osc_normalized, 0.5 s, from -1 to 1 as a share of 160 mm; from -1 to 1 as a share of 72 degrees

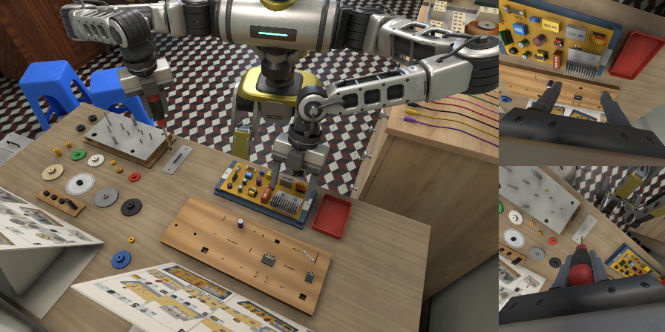R 328 -249 188, 0 0 -100, -61 79 0, 29. L 428 110 101, 33 -7 -94, 21 98 0, 74. Base. Camera 838 124 673, -61 -17 -77, -24 97 -2

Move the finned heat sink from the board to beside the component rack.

[0.000, 0.000, 0.000, 0.000, 0.000, 0.000, 0.99, -0.007, -0.046, -0.237, 0.000, 0.000, 0.000, -0.34, 0.000, 0.000, 0.000]
